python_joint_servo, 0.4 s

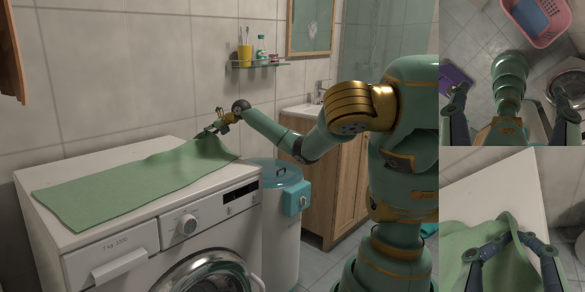R joints -42 3 129 89 43 -65 113, -341 -527 914, -34 -74 -58, -72 60 -36, 0, tips 0 -4 93, 0 5 95. L joints 100 18 -69 101 -82 111 -4, 357 -3 1022, 0 0 -100, 0 -100 0, 83, tips 0 50 96, 0 -49 97. Torso joints 310. Camera 711 -394 1204, -95 -8 -30, -7 100 -3
right.servo_j([-0.736, 0.054, 2.255, 1.557, 0.742, -1.130, 1.974])
right.gripper.move(0.000)
right.move_thumb(0.000, -0.004, 0.093)
right.move_index(0.000, 0.005, 0.095)
left.servo_j([1.747, 0.311, -1.203, 1.769, -1.425, 1.937, -0.074])
left.gripper.move(0.083)
left.move_thumb(0.000, 0.050, 0.096)
left.move_index(0.000, -0.049, 0.097)
torso.move(0.310)

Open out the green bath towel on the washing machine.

right.servo_j([-0.755, 0.045, 2.271, 1.526, 0.852, -1.099, 1.991])
right.move_thumb(0.000, 0.017, 0.078)
right.move_index(0.000, -0.026, 0.067)
left.servo_j([1.744, 0.312, -1.205, 1.770, -1.428, 1.936, -0.075])
torso.move(0.311)
